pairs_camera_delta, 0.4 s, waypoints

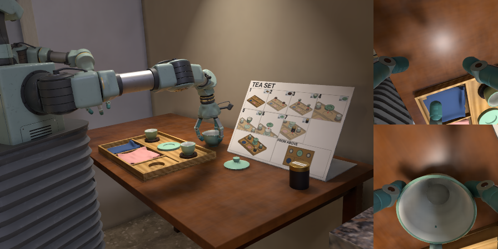R 109 49 1421, 16 93 33, -43 36 -83, 76, tips 0 -47 146, 40 23 147, -39 22 146. L -401 -68 1562, 21 92 33, 63 -39 67, 75, tips 0 45 146, 39 -23 146, -39 -23 146. Base. Camera 442, -7 -97 -24

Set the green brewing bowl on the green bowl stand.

R: position x=-18 y=-41 z=-13 grip=-15 thumb thumb_x=+0 thumb_y=+7 thumb_z=-1 index index_x=-11 index_y=-6 index_z=-2 middle middle_x=+11 middle_y=-6 middle_z=-2 | L: position x=+0 y=+0 z=+0 grip=+1 thumb thumb_x=+0 thumb_y=+0 thumb_z=+0 index index_x=+0 index_y=+0 index_z=+0 middle middle_x=-1 middle_y=+0 middle_z=+0 | base forward=+0 left=+0 turn_left=+0.0
